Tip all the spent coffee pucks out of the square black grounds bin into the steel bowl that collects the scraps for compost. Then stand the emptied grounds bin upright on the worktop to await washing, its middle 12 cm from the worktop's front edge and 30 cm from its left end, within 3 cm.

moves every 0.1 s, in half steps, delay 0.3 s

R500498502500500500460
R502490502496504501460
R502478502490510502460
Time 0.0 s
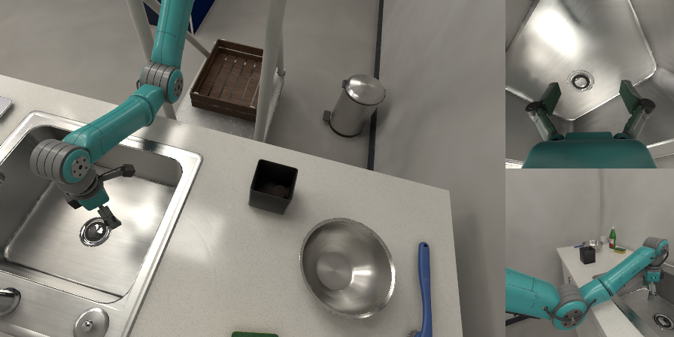C561 R415674311499600496558497419096

R509466503486516502500
R517456503480522503460
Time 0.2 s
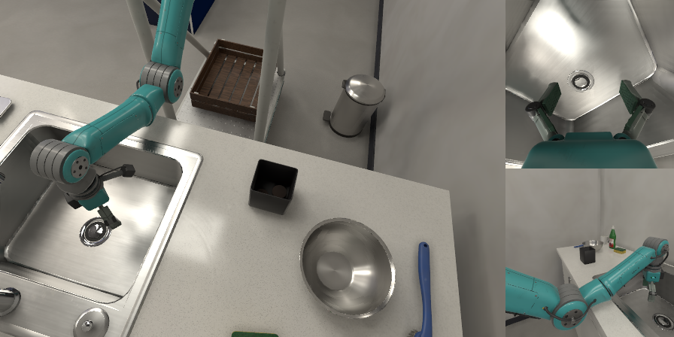C561 R415674311499600496558497418096

R527448504476528502473
R533450507478530499500
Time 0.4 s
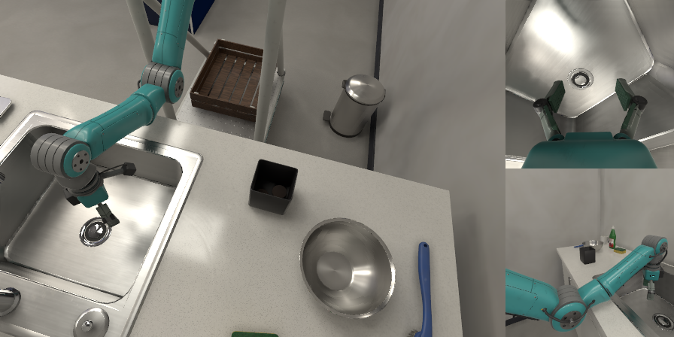C561 R416671311498600491554494416076

R540452508480530499500
R544454509479530497500
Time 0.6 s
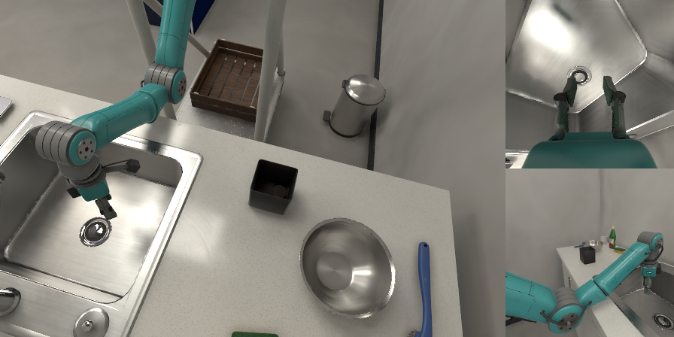C561 R418666311495598483546487412040

R548456509479530495500
R550458510481530493500
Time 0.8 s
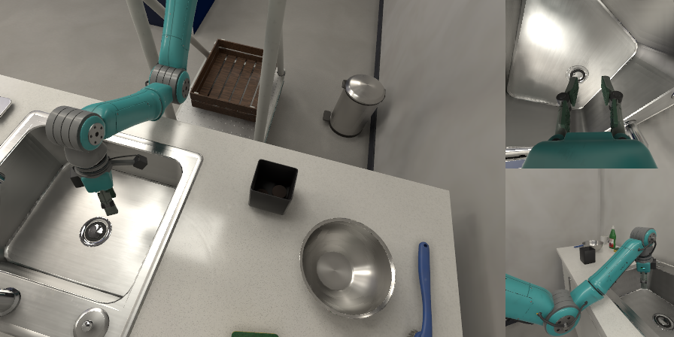C561 R422660312493597476535479409040

R554462512482530491500
R554462512482532491500
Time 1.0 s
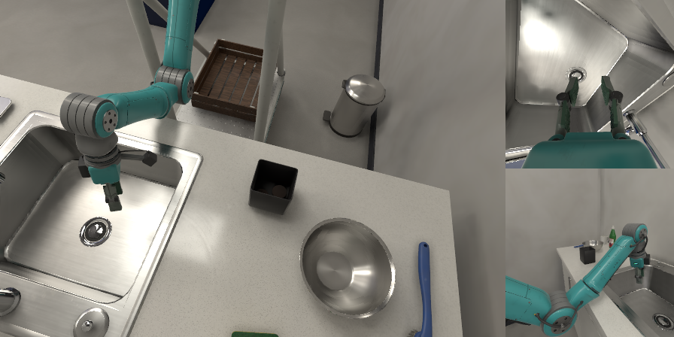C561 R427655313491594468524471407040

R554466512482532491500
R556466511482530489500
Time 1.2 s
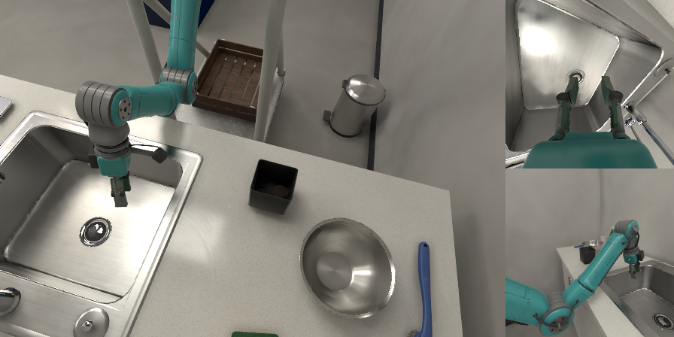C561 R433651313489592463512464408040

R556468511482530487500
R556470511482530487500
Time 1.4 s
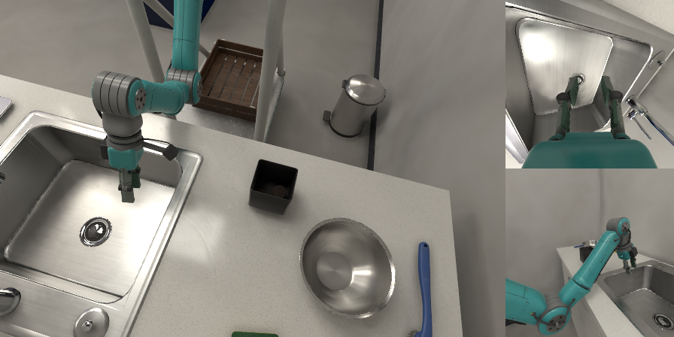C561 R439647314488590458499457410040

R556472511484528486500
R557472513483528484500
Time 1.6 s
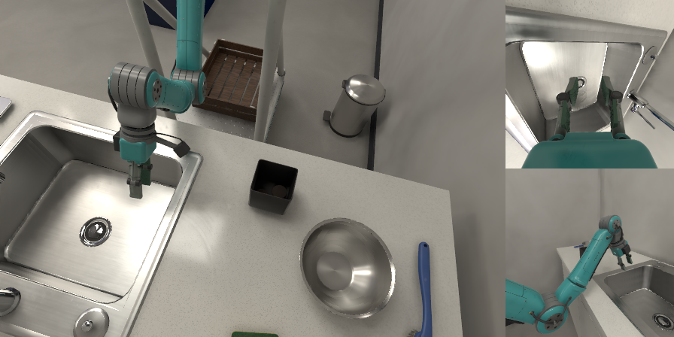C561 R446644315486587453487451414040

R555474514483528484500
R554476512485528482500
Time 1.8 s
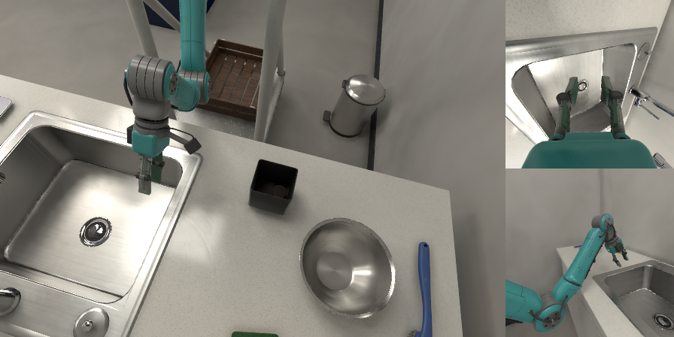C561 R452641316485584448474446420040

R554478512485528482500
R553478512483528482500
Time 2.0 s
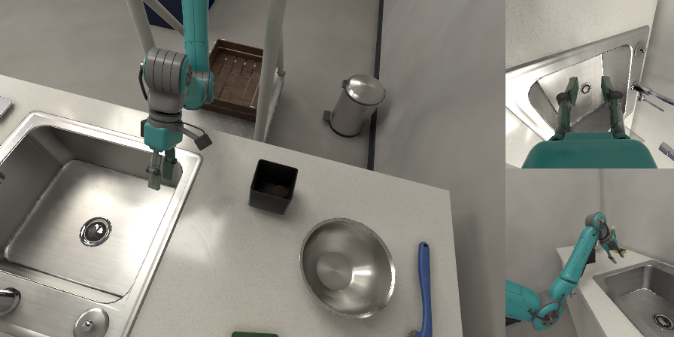C561 R458638318484582445462443427040

R553480512483528480500
R553482512485526480500
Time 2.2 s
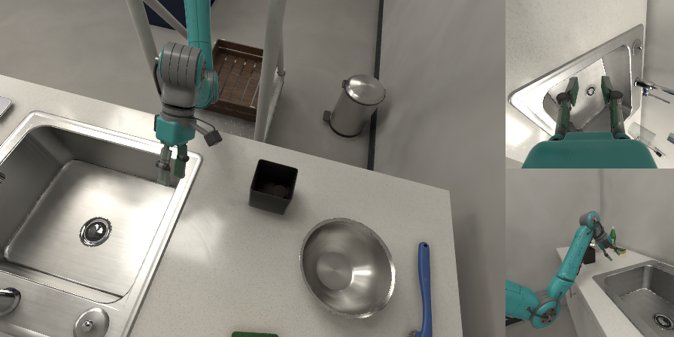C561 R464635318483580442451442435040

R553482512485526480500
R551482512484526478500
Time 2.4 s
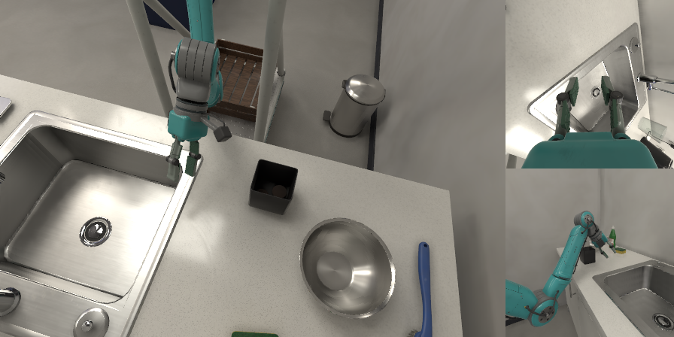C561 R470633319482577438440442445040

R551484512484526478500
R548486511484526478500
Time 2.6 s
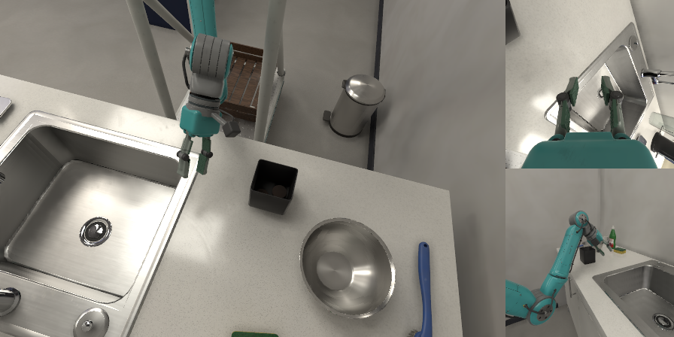C561 R476632320481574436431443455040

R548488511484524478500
R548490511486524476500
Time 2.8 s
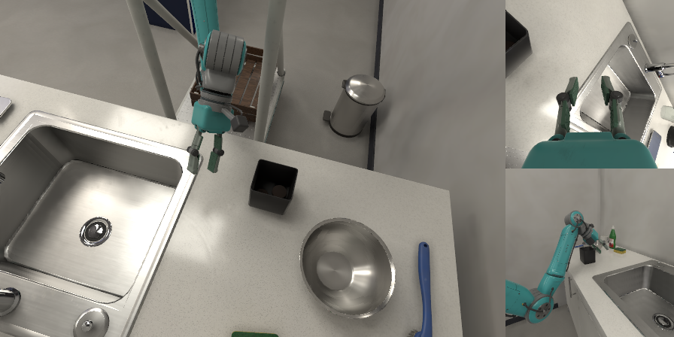C561 R482630321480572433422447466040

R546490511486524476500
R544490511484524476500
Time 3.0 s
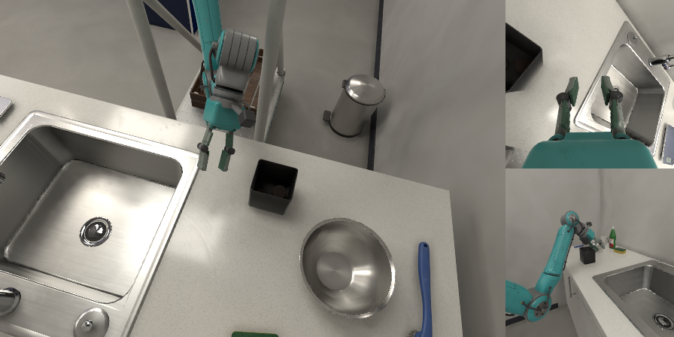C561 R487629322479569431415452477040

R544492511484524476500
R544494511486522476500
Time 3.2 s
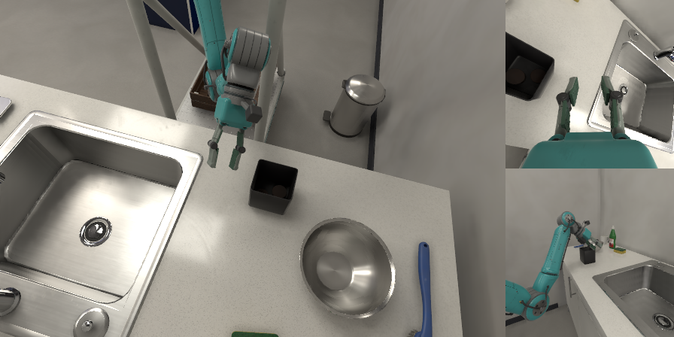C561 R493628323479567429409459488040

R542496510486522474500
R540498510486522474500
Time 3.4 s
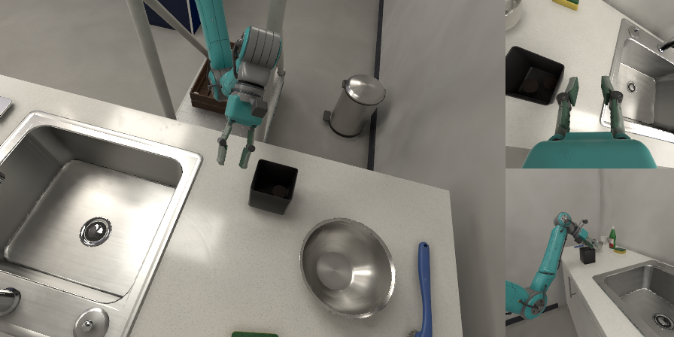C561 R498627324478565427405467499040

R536498510488520476500
R530498509491518479500
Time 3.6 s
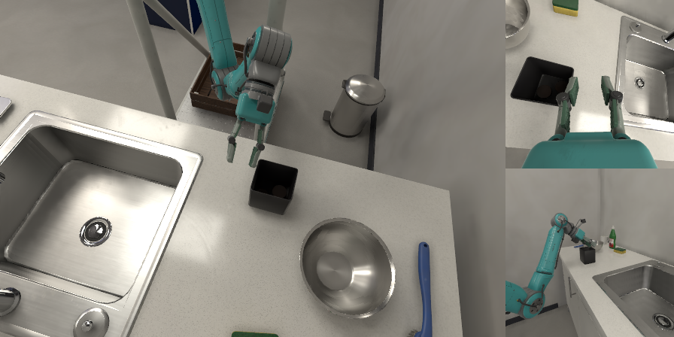C561 R503627325478563425403477509040

R521500507493514483500
R515500506494508487500
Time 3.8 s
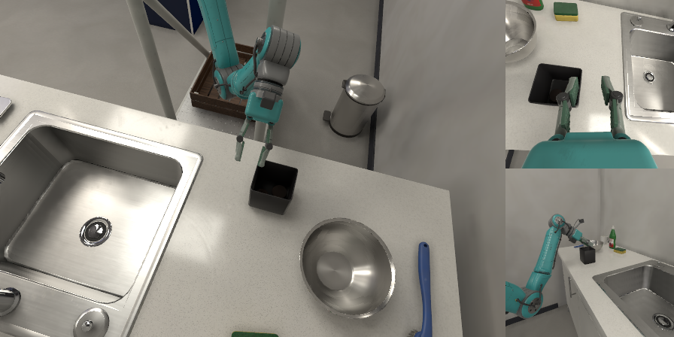C561 R507627326477561424403487519040

R509498505497504492500
hold
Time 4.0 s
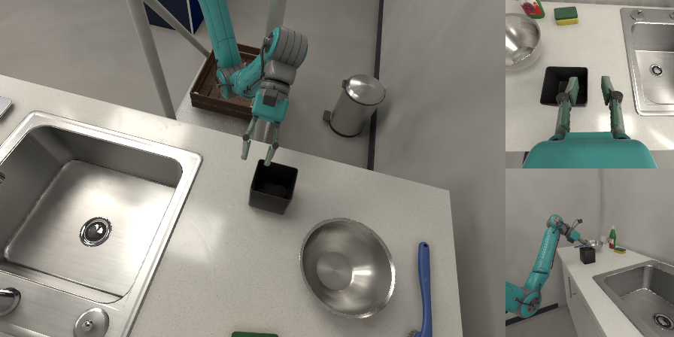C561 R511627326477560424403495525040

hold
hold
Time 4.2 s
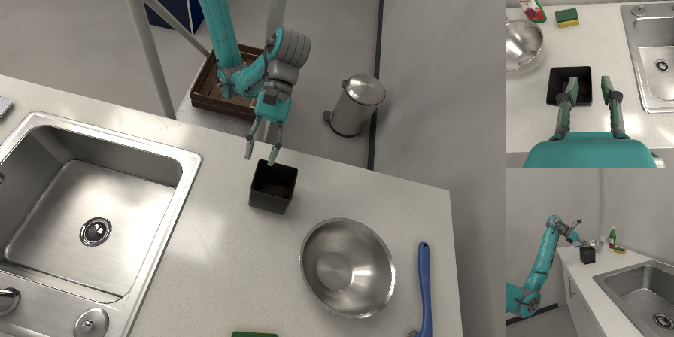C561 R512628327477560423404500528040

hold
hold
R497494505
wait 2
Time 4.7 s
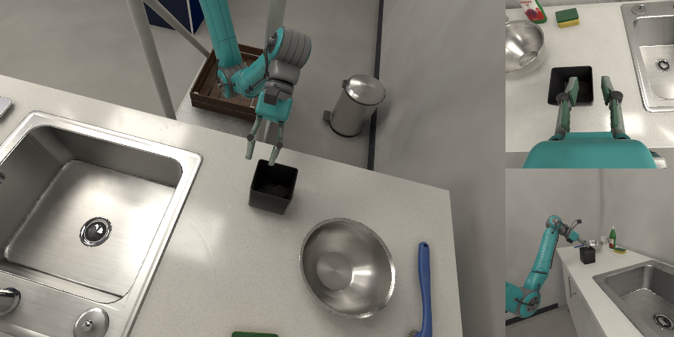C561 R512627327478560423404500528040

R498500500
R493510495
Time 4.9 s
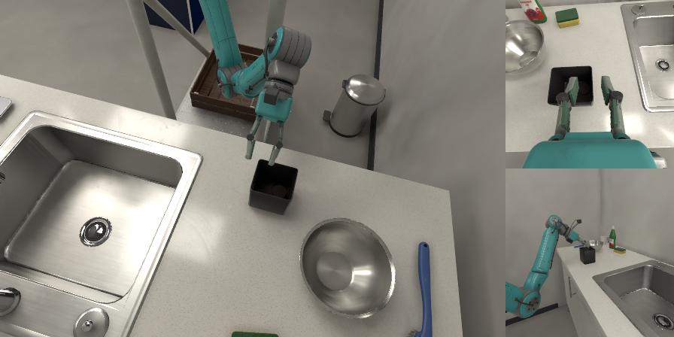C561 R512627327478560423404500528040

R490522487
R489534480
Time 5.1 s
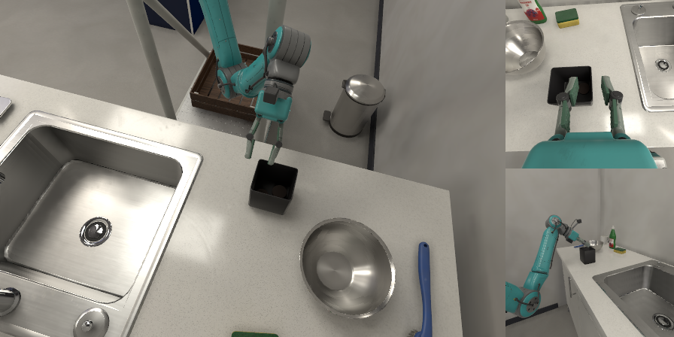C561 R512627327478560423404500528040

R490542477
R493540481
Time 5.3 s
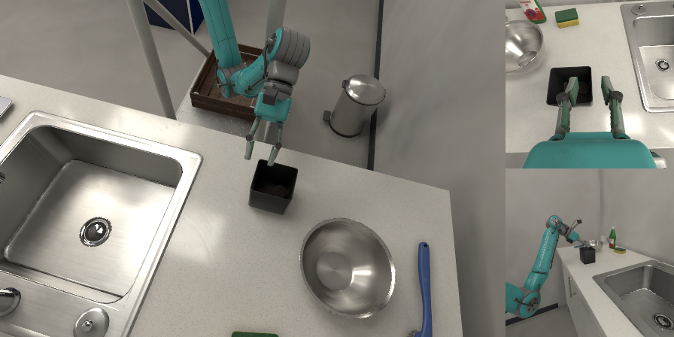C561 R511628326477560423404500528040

R494534485
R494526491
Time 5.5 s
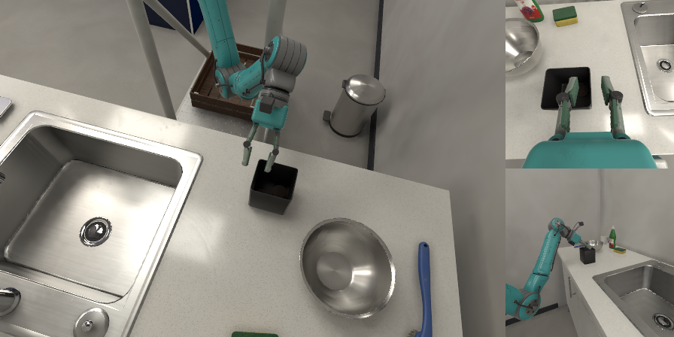C561 R510632324477560423404500528040

R497518494
hold
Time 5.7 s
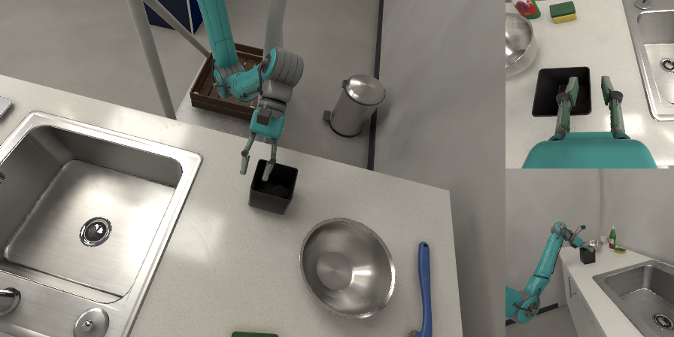C561 R509637321477560423404500528040

hold
R500498502
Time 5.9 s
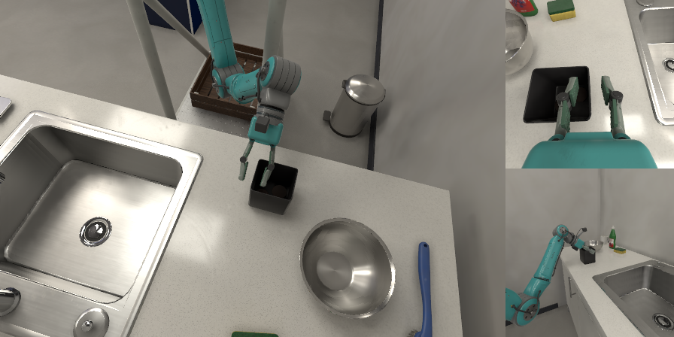C561 R509641320477560423404500528040

R500498502500498500460
hold
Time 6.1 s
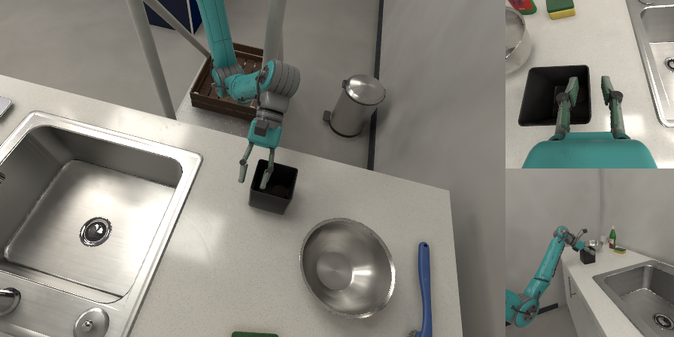C561 R509642319477560423404500528040

hold
hold
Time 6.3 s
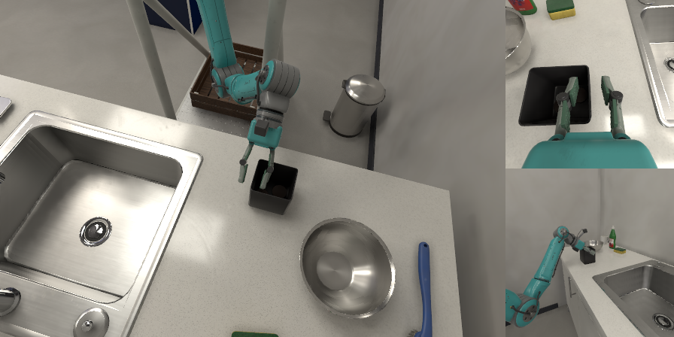C561 R509642319477560423404500528040

hold
hold
